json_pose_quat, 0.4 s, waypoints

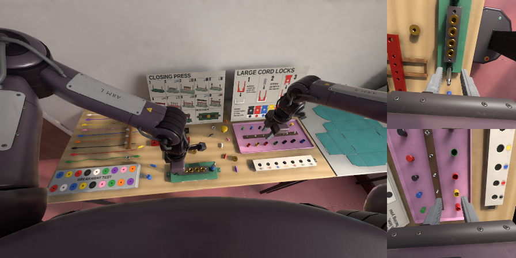R 475 -384 108, 0 0 -100, -100 -5 0, 37. L 313 48 138, 0 0 -100, -100 -6 0, 35. Base. Head -2 56. Camera 127 -4 689, 55 -1 -83, -3 -100 0
{"right": {"position": [0.475, -0.384, 0.108], "rotation": [0.000, -0.725, 0.688, 0.002], "gripper": 0.037}, "left": {"position": [0.313, 0.048, 0.138], "rotation": [0.001, 0.728, -0.686, 0.001], "gripper": 0.035}, "base": [0.000, 0.000, 0.000], "head": [-0.028, 0.981]}

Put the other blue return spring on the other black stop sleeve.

{"right": {"position": [0.475, -0.386, 0.108], "rotation": [0.001, -0.730, 0.684, 0.002]}, "left": {"position": [0.303, 0.157, 0.112], "rotation": [0.001, 0.726, -0.688, 0.003]}, "base": [-0.001, 0.001, 0.000], "head": [-0.047, 0.979]}
